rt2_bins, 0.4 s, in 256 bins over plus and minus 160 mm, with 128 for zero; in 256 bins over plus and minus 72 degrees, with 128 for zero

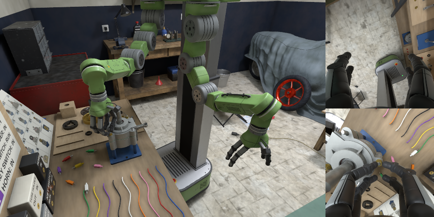R 554 186 164, 0 0 -100, 85 53 0, 9, tips 19 -11 145, 18 14 146, -18 13 146, -18 -13 146. L 114 573 70, 0 0 -100, 85 -53 0, 126, tips 18 74 147, 18 -74 147, -18 -74 147, -18 74 147. Base. Camera 693 832 645, -47 -71 -52, -83 55 -1

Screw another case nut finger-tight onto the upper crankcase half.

0 131 132 128 128 129 161 218 128 128 129 128 128 128 128 128 128 128 128 128 128 128 128 128 128 128 0 128 128 128 128 128 128 128 128 128 128 128 128 128 128 128
